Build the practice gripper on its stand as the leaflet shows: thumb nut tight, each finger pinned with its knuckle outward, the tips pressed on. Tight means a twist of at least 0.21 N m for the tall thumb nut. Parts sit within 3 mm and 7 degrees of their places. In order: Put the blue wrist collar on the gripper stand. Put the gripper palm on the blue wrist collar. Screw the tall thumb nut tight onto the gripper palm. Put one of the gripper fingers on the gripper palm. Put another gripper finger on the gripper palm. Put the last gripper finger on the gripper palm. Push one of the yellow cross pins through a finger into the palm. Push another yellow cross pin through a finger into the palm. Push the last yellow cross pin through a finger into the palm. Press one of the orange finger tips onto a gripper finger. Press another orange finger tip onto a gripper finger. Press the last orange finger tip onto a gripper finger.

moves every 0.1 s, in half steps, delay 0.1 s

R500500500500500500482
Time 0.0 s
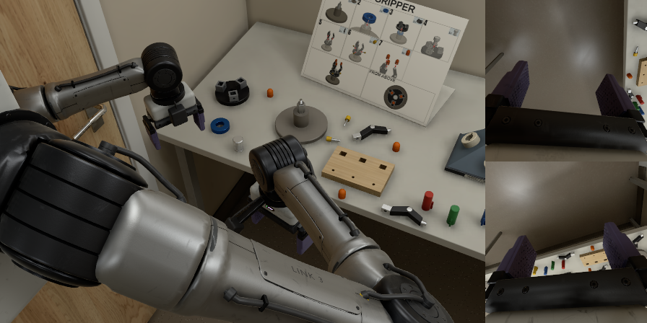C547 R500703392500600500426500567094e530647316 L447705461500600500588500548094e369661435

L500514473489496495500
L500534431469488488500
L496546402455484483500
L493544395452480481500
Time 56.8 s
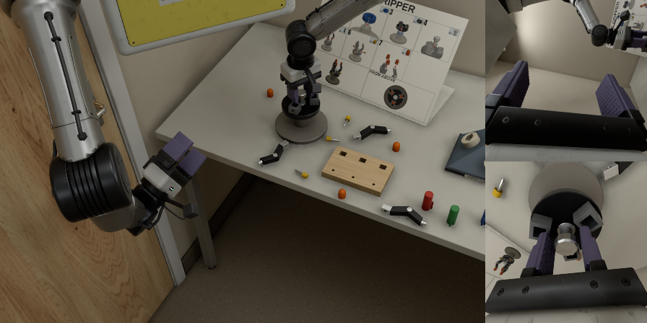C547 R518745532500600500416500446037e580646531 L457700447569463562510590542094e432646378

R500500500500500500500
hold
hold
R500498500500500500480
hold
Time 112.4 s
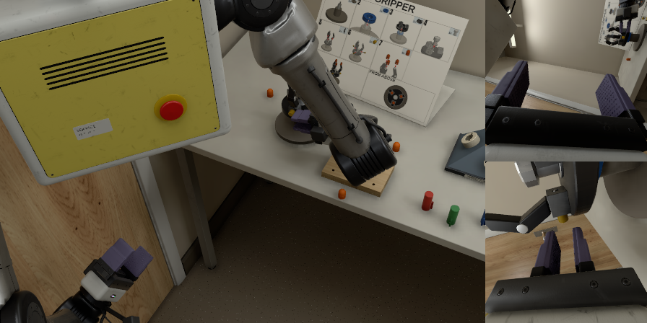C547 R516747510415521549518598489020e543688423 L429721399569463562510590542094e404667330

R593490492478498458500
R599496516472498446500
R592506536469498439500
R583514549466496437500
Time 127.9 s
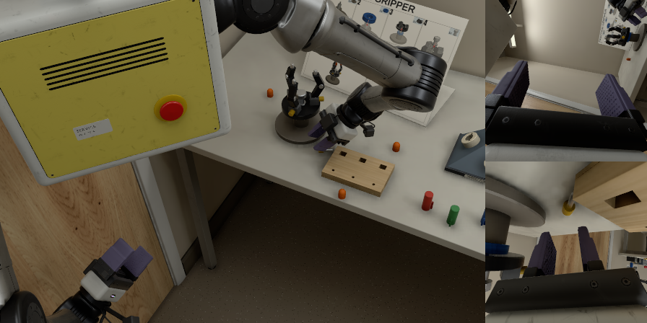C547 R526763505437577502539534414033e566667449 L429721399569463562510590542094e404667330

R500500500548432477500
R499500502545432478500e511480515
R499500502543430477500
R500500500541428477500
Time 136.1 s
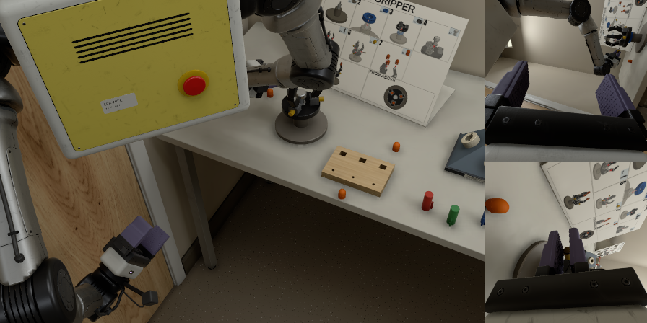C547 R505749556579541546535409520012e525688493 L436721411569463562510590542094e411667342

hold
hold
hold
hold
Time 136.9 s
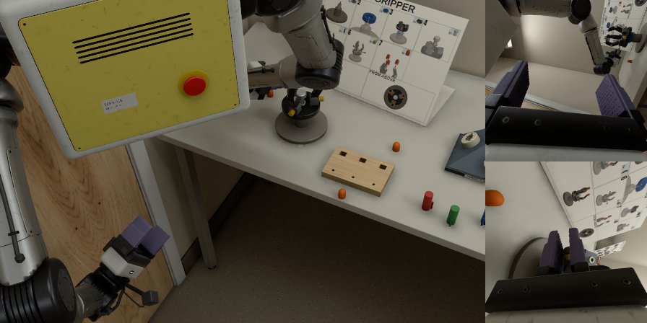C547 R506749555579541546535409520012e527688492 L436721411569463562510590542094e411667342

R508500489
R507500490
R505500493
hold
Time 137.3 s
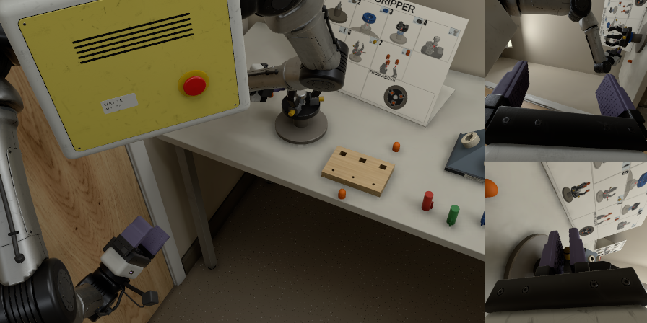C547 R508749553579541546535409520012e529688491 L436721411569463562510590542094e411667342

hold
R503500495
R507500490
R509500487
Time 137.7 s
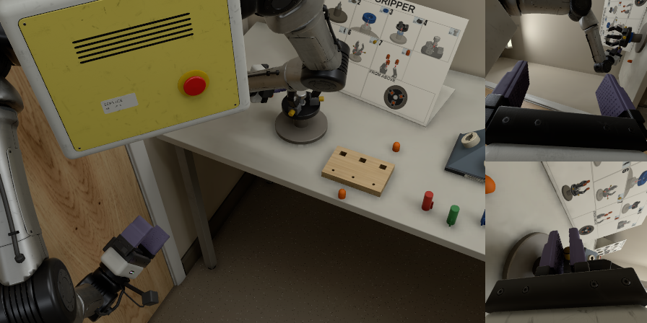C547 R508749552579541546535409520012e529688491 L436721411569463562510590542094e411667342

R508500486
R508500486
R508500489
hold
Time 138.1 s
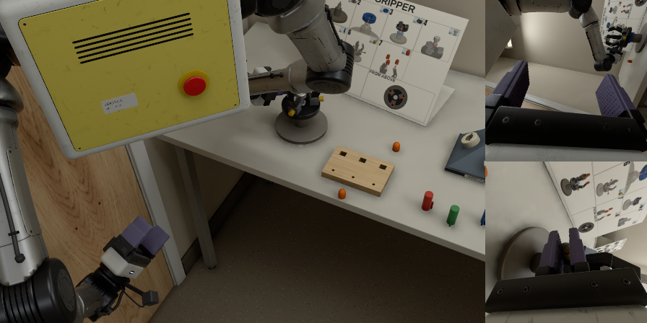C547 R510749549579541546535409520012e532688489 L436721411569463562510590542094e411667342

hold
hold
R502500497500500500510
R502500497500500500508
hold
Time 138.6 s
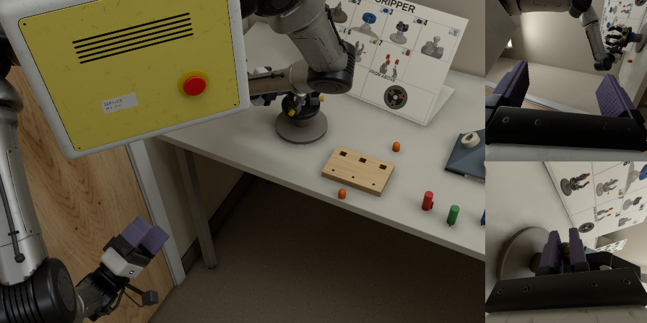C547 R510749549579541546536409520015e532688489 L436721411569463562510590542094e411667342

R502502497
hold
hold
hold
hold
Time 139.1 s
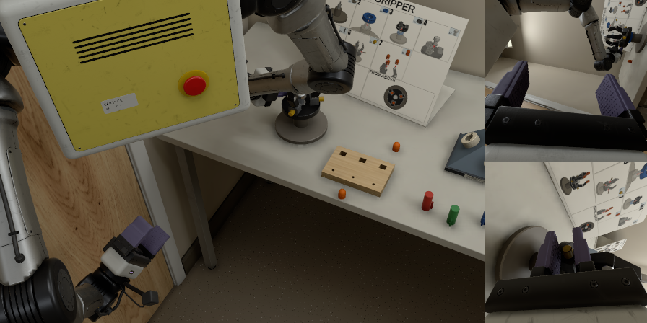C547 R510749548579541546536409520020e532688489 L436721411569463562510590542094e411667342

R485494497
R467486494500500500518
R450480491500502503500
R440482495503504510500
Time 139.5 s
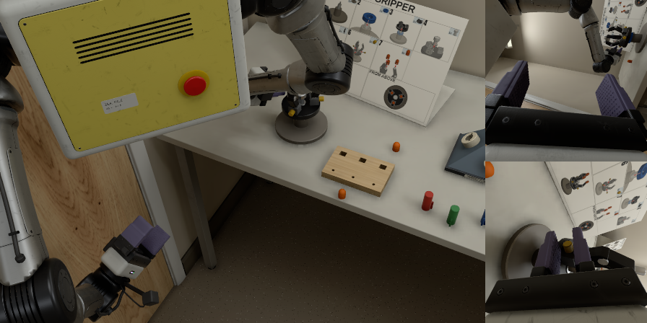C547 R506747547579541546536409520020e531689489 L436721411569463562510590542094e411667342

R430490509509508533500
R424502527512514555500
R437510544513520568500e480504503
R457516550513526572500e493500503
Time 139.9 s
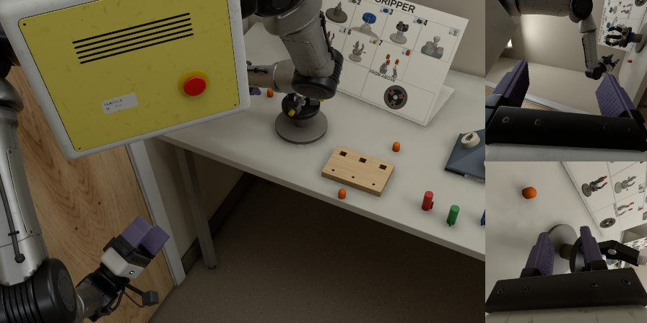C547 R489747552564564543567427508038e524691489 L436721411569463562510590542094e411667342

R485524553510530573500e507498497
R506532551506532571500e517498493
R526538543503534568500
R539542532500534566500
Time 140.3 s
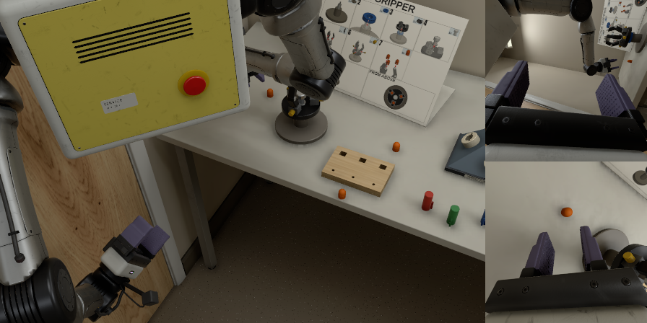C547 R489753563533588535594470485038e526691488 L436721411569463562510590542094e411667342

R544540521498528555500
R542536513496522541500
R528522505497512522500
R512508501500504507500
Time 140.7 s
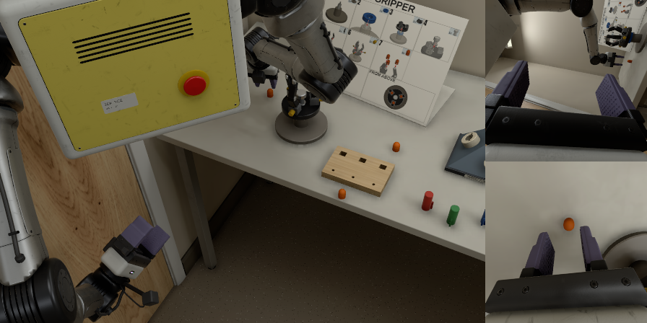C547 R497760566510595529595499469038e530690485 L437721411569463562510590542094e411667342

hold
R500500500500500500500
hold
R502502501
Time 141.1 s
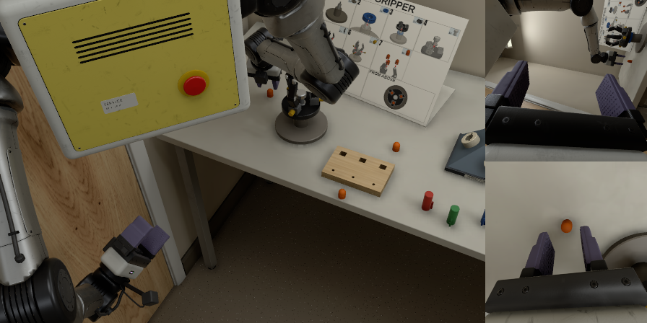C547 R497760566509595529595500469038e531690485 L436721411569463562510590542094e411667342

R501520506
R500538510
R502540511
R503532510500500500489
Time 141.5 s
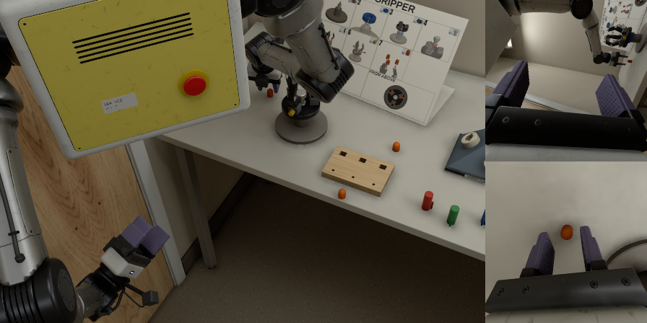C547 R497766568509595529595500469038e527691487 L436721411569463562510590542094e411667342

R503528510
R503526510
R501516506
hold
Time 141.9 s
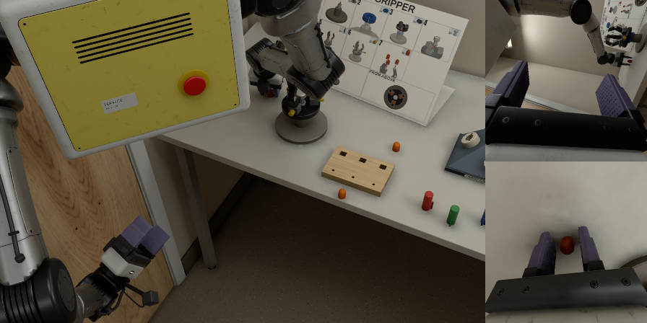C547 R498772570509595529595500469027e523691490 L436721411569463562510590542094e411667342

hold
R501500498500500500481
hold
hold
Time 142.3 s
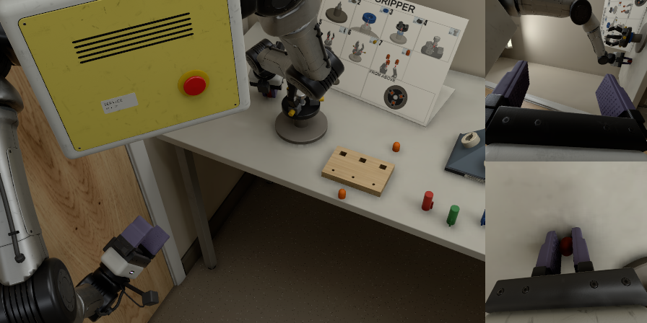C547 R498772569509595529595500469017e523691490 L436721411569463562510590542094e411667342

hold
hold
hold
R500478500500500500493
R500452500
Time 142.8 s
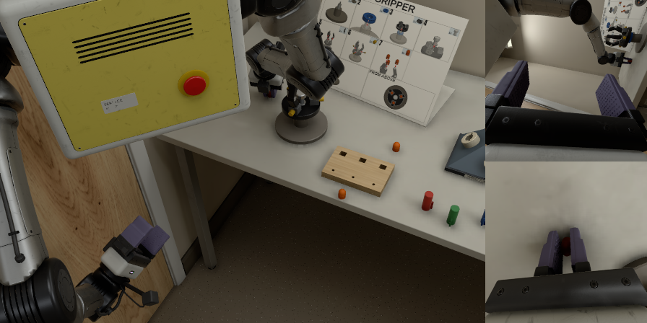C547 R498770569509595529595500469014e524691489 L436721411569463562510590542094e411667342

R506426495498498499500
R508412489498494499500e561486487
R512406479498492499500
R517404473497490500500
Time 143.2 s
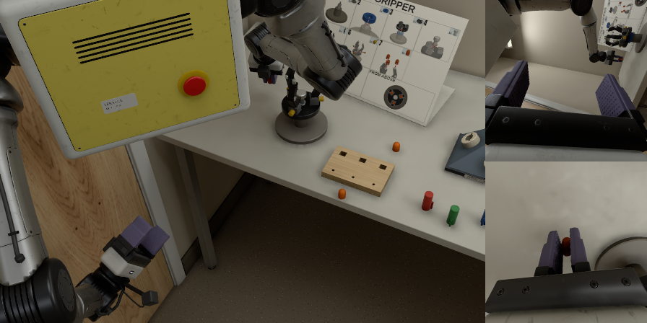C547 R499755568509595529596499471014e532689487 L436721411569463562510590542094e411667342

R520408465497490500500
R523410460497490500500
R527414455497488498500
R529416452497488498500
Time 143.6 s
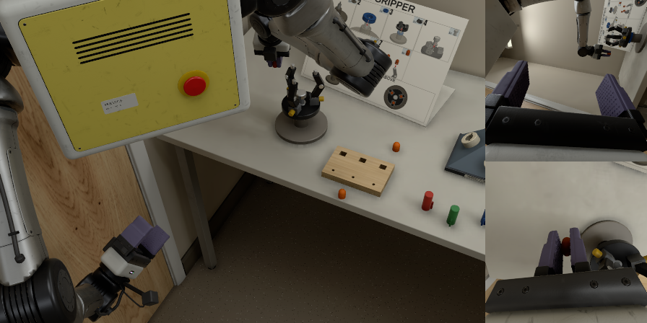C547 R504732558507596528598499480014e550682481 L436721411569463562510590542094e411667342

R532424447497490500500
R533434443497492500500
R532450444498494499500
R528470454498496499500
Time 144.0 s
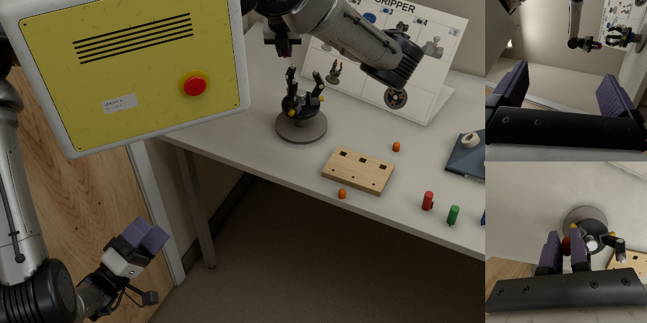C547 R510719548506596527599498486014e561676476 L436721411569463562510590542094e411667342

R518498471
R508518486e510492490
R501518496
hold
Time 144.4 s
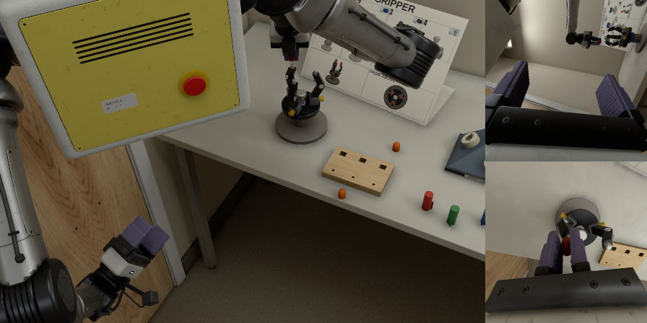C547 R513719543506596527599498487014e567672471 L436721411569463562510590542094e411667342

hold
hold
R501506498
R502512497502500501500
R501514498
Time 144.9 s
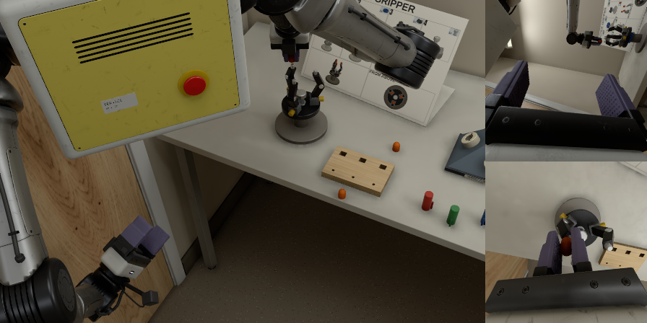C547 R513720542506596527599498487016e567672471 L436721411569463562510590542094e411667342

R500512500
R500510500
R501510498
hold
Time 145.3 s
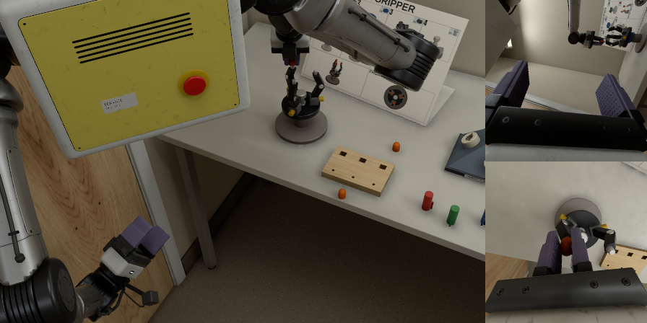C547 R513722542505596528599498487017e567673470 L436721411569463562510590542094e411667342

hold
hold
R501510498502500501500
R501516498
R501518496503500502500
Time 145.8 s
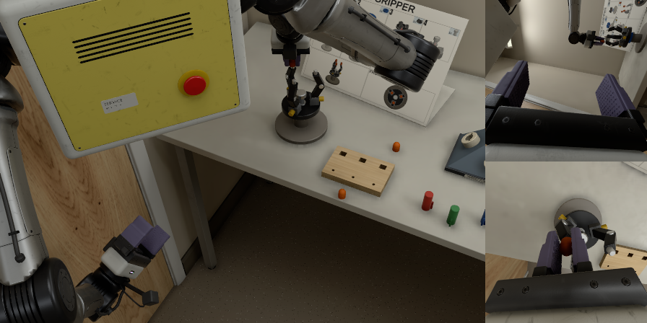C547 R514723542505596528599499487017e567673469 L436721411569463562510590542094e411667343

R501518496
R501518496
hold
R500510497500500500500
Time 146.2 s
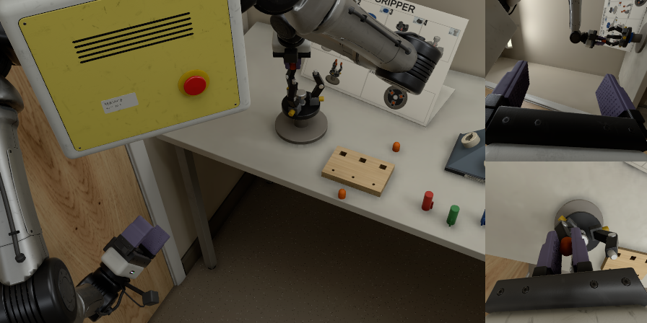C547 R514725542504595530599500487017e567673468 L436721411569463562510590542094e411667343

hold
R501508496
R501502498
R501494498
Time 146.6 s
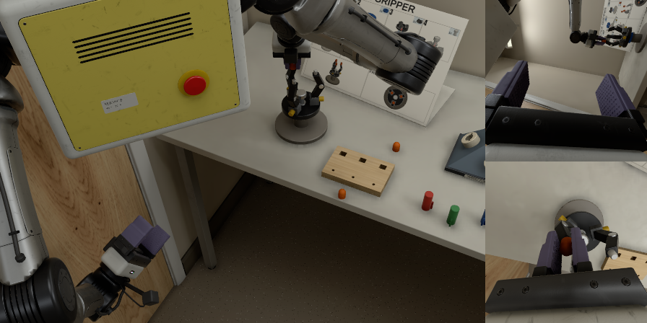C547 R514725542504595530599500487017e567673468 L436721411569463562510590542094e411667343

hold
hold
R500496500
hold
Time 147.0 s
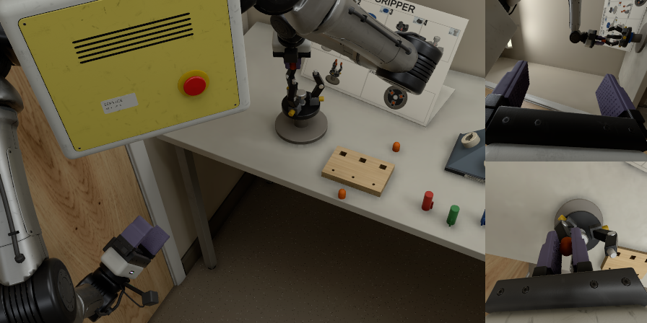C547 R514724542504595530599500487017e567673468 L436721411569463562510590542094e411667342

hold
R502502501500516500500
R502506501500530500510
R500506500500522500508
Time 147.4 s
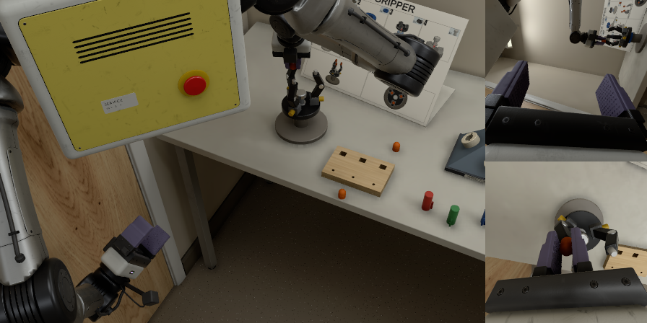C547 R514725542507595529597500476017e565675467 L436721411569463562510590542094e411667342

R501504498500508500500
hold
hold
hold
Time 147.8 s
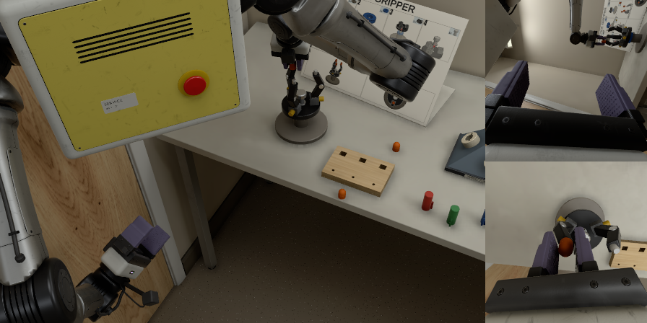C547 R514725542508595529596500473025e564676467 L436721411569463562510590542094e411667343

hold
hold
R499482494
R498464489500500500513
R508456481500502500500
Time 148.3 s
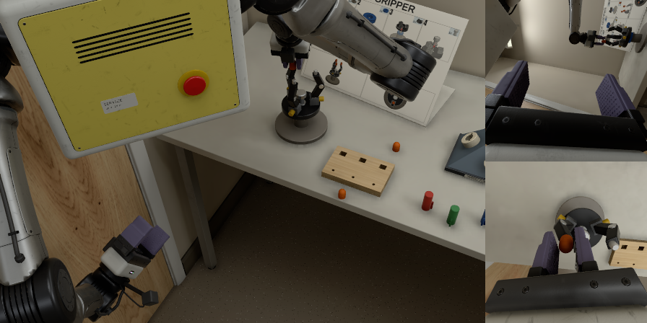C547 R514721540508595529596500473025e566675467 L436721411569463562510590542094e411667342

R524460473500504500500
R555476460499510502500
R586496451497516500500
R600510445497520500500
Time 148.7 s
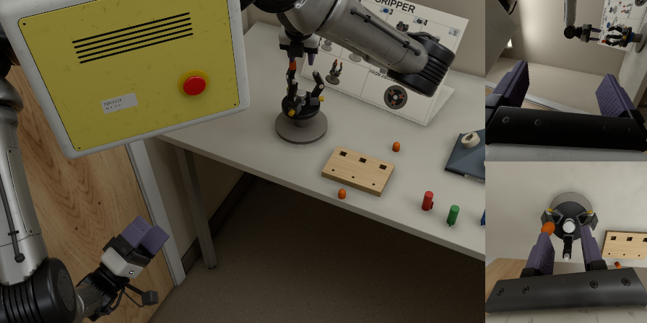C547 R522716534509596528595501468038e572670462 L436721411569463562510590542094e411667342

R599516447499522502500
R596520448499524502500
R596528448497526500500
R595536449498528499500
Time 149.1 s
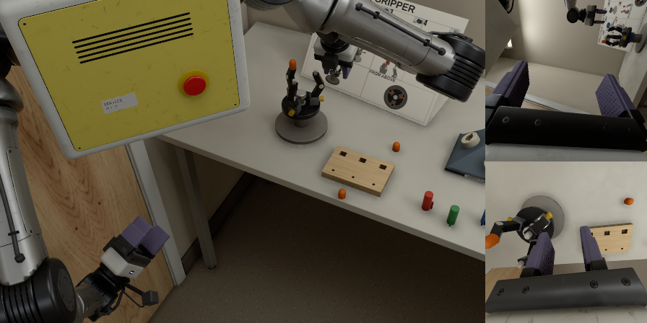C547 R546721521513596524587501450038e581658441 L436721411569463562510590542094e411667342

R591544451498530499500
R585554452498530499500
R580562456500528500500e485506455
R572574460501526498500e481516467
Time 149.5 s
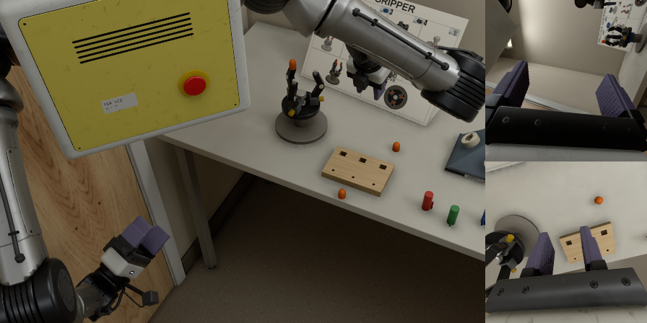C547 R565732511518596520574501432038e579658429 L436721411569463562510590542094e411667343

R563582466501524498500
R548590473501522498500
R537592479501520498500
R525584486500516497500
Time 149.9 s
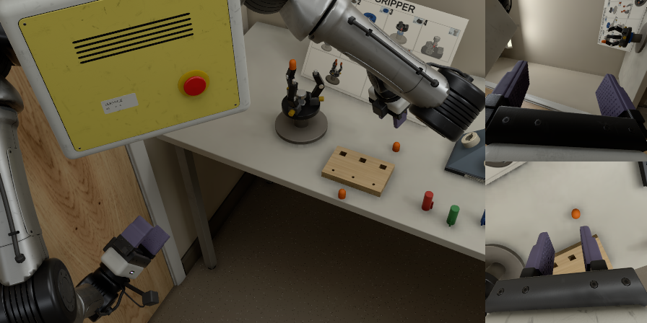C547 R576748505521596518563500422038e574663426 L436721411569463562510590542094e411667342

R514568490498510499500
R505538496500504500500
hold
hold
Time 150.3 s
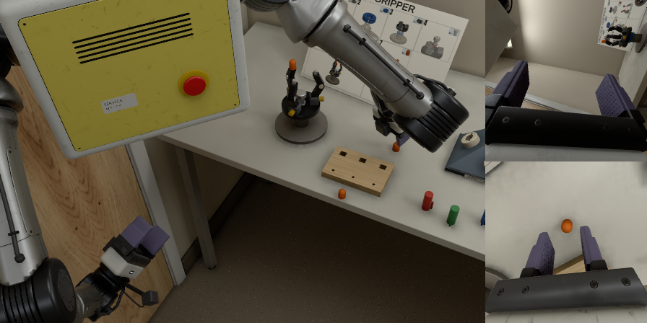C547 R579760503523596516558500418038e568671427 L436721411569463563510590542094e411667342

hold
R505520503
R510540507
R509542509
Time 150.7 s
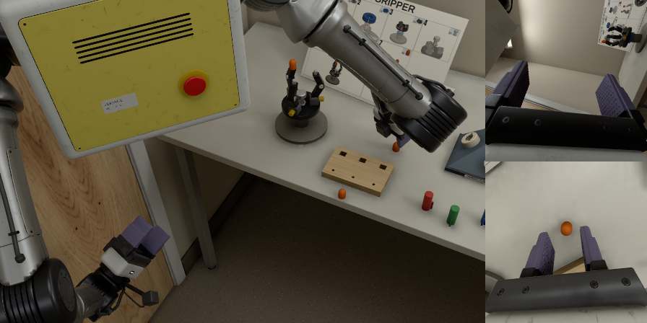C547 R580764504523596516558500418038e567673430 L436721411569463562510590542094e411667342

R508532506500502500489
R508528503
R507526505
R504516505
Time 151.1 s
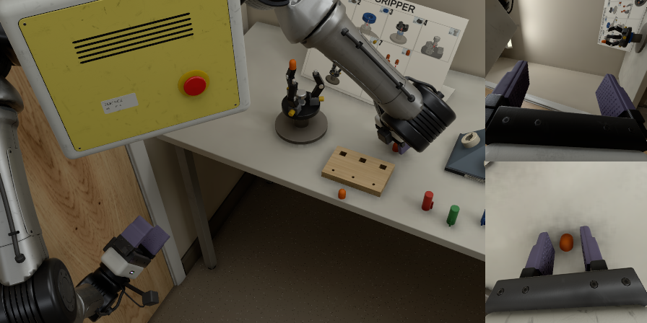C547 R581771505523596516557500418029e564676433 L436721411569463562510590542094e411667342

hold
R501500498
R500500497500500500481
hold
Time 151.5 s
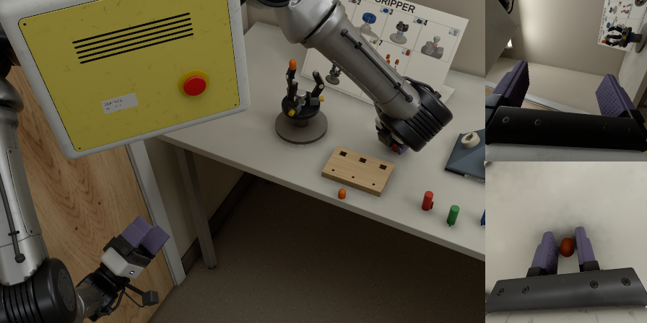C547 R582772505523596516557500418018e564677434 L436721411569463562510590542094e411667342

hold
hold
hold
hold
R500476500500498500493e515484493
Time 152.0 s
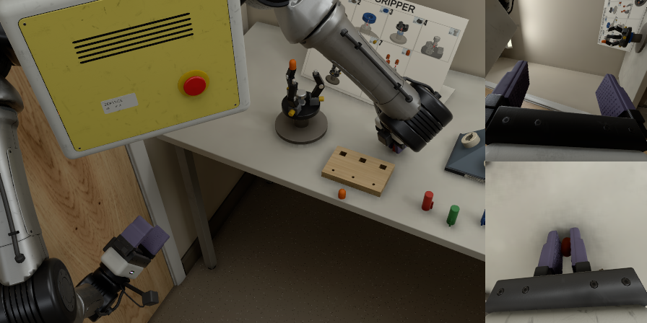C547 R581772505523596516557500418015e564677434 L436721411569463562510590542094e411667342

R499450502e528468485
R497424505500494500500
R487410508499488502500
R478402511499484502500
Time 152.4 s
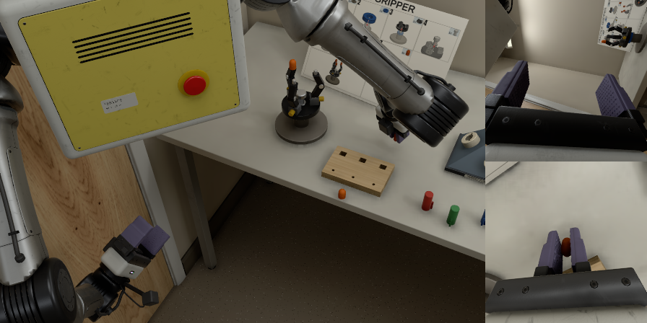C547 R581759506523596517560500420014e569671431 L436721411569463562510590542094e411667343

R471402516499480502500
R462406522499476504500
R453412528499474504500e538448512
R443418533500472503500e533456523
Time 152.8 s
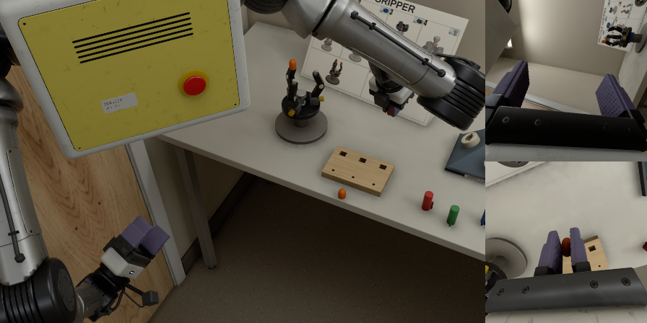C547 R572736510517596520573501432014e580656429 L436721411569463562510590542094e411667343

R435426537500472503500
R427436541500472503500
R420446544500472503500
R415456548502474501500
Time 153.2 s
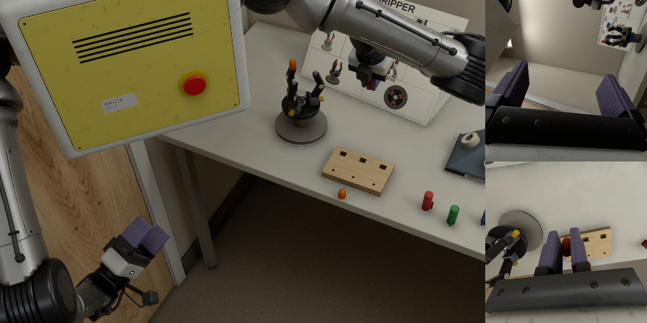C547 R557722519511597523586502449014e584652437 L436721411569463562510590542094e411667343

R412466548502476501500
R412476548502478501500
R415484548502480501500
R426490543502484501500
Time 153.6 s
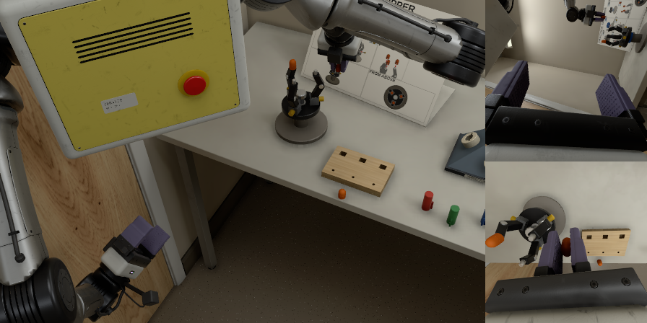C547 R540717528507596526593503462014e584654449 L436721411569463563510590542094e411667343

R440496533500490500500
R463512518500494500500
R483524507
R494520501
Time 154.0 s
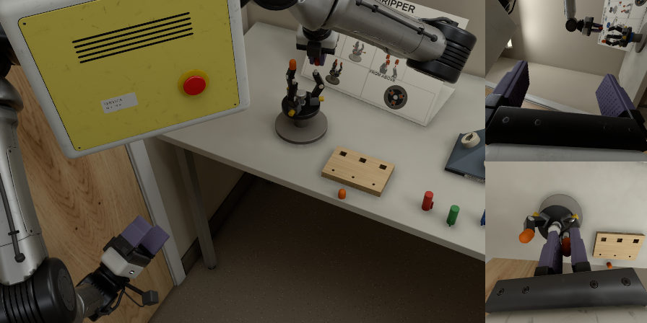C547 R529718534506596527595503469014e578661460 L436721411569463563510590542094e411667343

hold
hold
hold
R500506500
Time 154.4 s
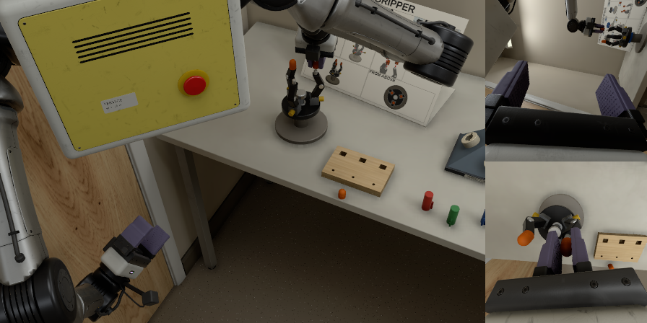C547 R529719534506596527595503469017e578662459 L436721411569463562510590542094e411667343

R498512499
R498514499
R500512500
R500510500
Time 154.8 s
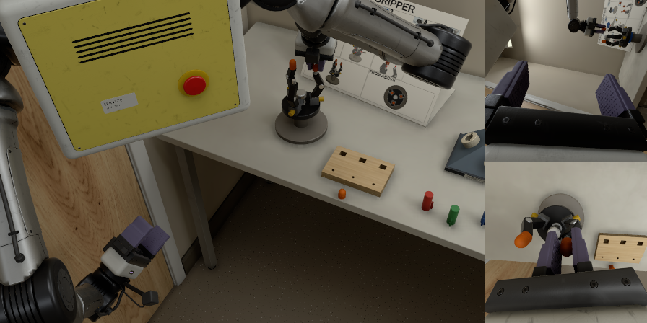C547 R529721534505596527595503469017e577663459 L436721411569463562510590542094e411667343

R500510500
hold
hold
hold
R498510499498500499500
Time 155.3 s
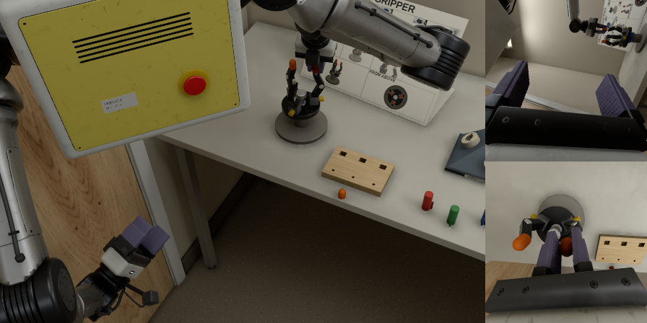C547 R529723534505596527595503469018e577664459 L436721411569463562510590542094e411667343

R498516499498500496500
R496518499499500494500
R497518498e494508505
R498518496500500497500e497504505
